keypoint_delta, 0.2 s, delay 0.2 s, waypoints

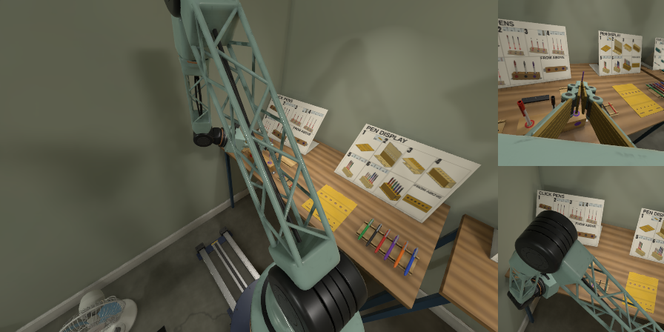R 101 506 720, 89 37 27, 29 0 -96, 2. Camera 684, 0 67 74, 100 0 0

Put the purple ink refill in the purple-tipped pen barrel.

R500502500501501495499501504
